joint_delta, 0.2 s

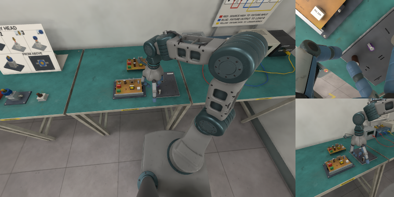R joints 35 -84 10 108 0 62 130, 427 169 88, 0 0 -100, 16 -99 0, 18, tips 0 -20 155, 107 0 151, 0 18 155, -107 0 151. Torso joints 489. Camera 7 168 645, 50 4 -86, 7 -100 0

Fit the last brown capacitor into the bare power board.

R528498482532501488474499t500500500i500500500m500500500r500500500
